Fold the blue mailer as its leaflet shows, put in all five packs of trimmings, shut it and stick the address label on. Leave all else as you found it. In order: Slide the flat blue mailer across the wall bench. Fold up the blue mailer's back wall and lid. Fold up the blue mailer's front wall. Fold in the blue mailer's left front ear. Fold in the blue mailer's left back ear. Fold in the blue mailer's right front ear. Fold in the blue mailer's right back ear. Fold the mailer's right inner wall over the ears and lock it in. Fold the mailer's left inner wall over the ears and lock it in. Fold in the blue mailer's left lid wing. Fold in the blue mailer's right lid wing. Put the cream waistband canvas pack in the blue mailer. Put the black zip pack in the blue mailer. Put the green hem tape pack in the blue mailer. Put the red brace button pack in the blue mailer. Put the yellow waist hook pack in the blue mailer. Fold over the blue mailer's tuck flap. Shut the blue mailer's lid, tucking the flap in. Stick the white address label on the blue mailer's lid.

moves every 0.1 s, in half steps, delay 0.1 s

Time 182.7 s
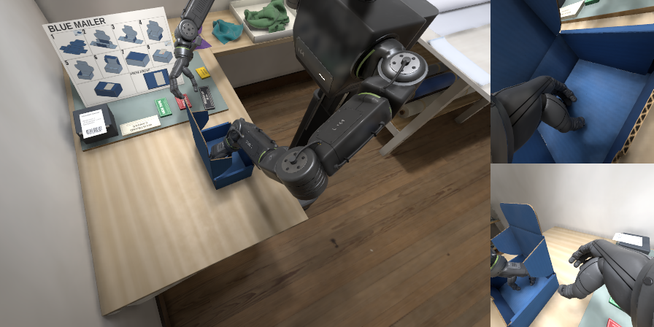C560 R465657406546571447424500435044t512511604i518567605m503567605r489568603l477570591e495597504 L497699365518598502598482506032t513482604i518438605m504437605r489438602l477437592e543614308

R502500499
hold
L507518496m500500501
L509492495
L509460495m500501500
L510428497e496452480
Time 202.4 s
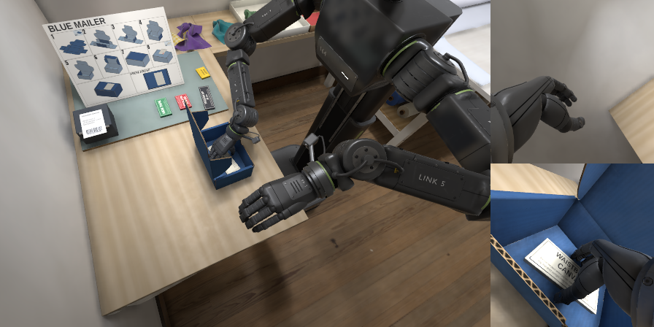C560 R499700365500600500421500438072t512498604i518580606m503584605r490580602l477580590e509634453 L515606284454586479578551536031t513482604i518438605m503439605r489438602l477437592e627582286

R501484504m500496500
R501456504m500496500
R503426503m500498500
R508412506e476466509
R516408510e476464511
R523410514500500500500e477466513
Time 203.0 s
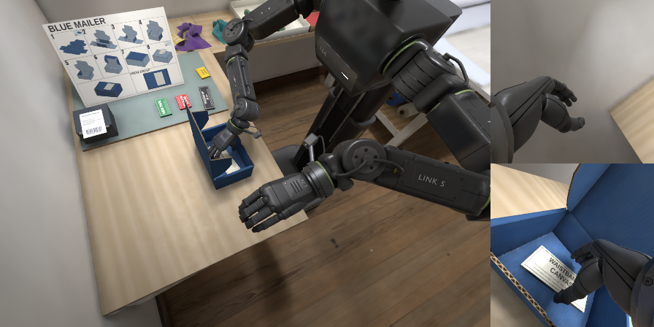C560 R499691366500600500421500438070t512498604i518580606m504580605r490580602l477580590e507631454 L514606284454586479578551536031t513482604i518438605m503439605r489438602l477437592e627582286

R524422539500504500500e482472530
R519444578500510500500e488478564
R508464612500514500500t500501500e498480597
R500474634500518500500e505476615
R490482641502518499500e512470624
